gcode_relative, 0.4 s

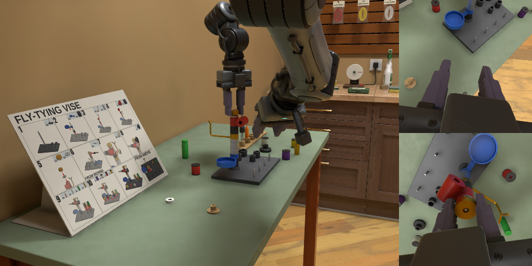R 301 -191 199, 0 0 -100, 81 58 0, 29. L 174 36 199, 38 -67 -64, -87 -49 0, 42. Base. Camera 58 954 424, 29 -93 -24, -96 -29 -3

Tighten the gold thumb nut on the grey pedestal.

T1 G91 G1 X0.2 Y-0.7 Z-0.8 A-0.2 B-0.2 C-33.0 S25.4
